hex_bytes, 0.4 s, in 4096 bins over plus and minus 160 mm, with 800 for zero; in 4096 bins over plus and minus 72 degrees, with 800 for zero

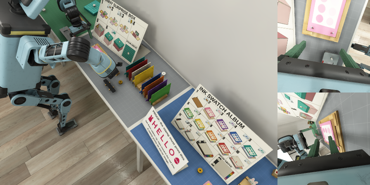R -243 1107 968, -40 39 83, 18 92 -35, 29. L -380 1104 1124, 16 97 -20, -79 0 -61, 110. Base. Camera 1168, 0 84 54, 100 0 0

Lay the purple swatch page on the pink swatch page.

7CC7985A67F89447E0D4B800800800800800800000800800800
